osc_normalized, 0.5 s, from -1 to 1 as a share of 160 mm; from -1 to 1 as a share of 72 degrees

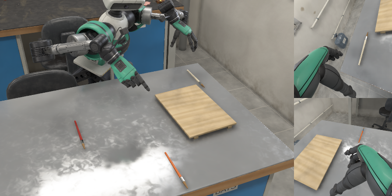R 475 -474 170, 31 55 -78, 77 -62 -13, 72, tips 15 -12 123, 15 106 124, 6 44 74, -10 41 66, -21 39 60. L 501 -15 119, 0 0 -100, -100 0 0, 96, tips 15 12 123, 21 -106 124, 4 -106 125, -13 -107 122, -28 -104 102. Camera 947 -1498 861, -33 76 -57, 92 40 0

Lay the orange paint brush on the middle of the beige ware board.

[0.364, -0.332, 0.158, 0.492, -0.031, -0.411, -0.49, 0.000, 0.000, 0.000, 0.000, 0.000, 0.000, 0.000, 0.000, 0.000, 0.000, 0.000, 0.000, 0.000, 0.000, 0.000, 0.000, 0.000, 0.000, 0.000, 0.000, 0.000, -1.00, 0.000, 0.000, 0.000, 0.000, 0.000, 0.000, 0.000, 0.000, 0.000, 0.000, 0.000, 0.000, 0.000, 0.000, 0.000]
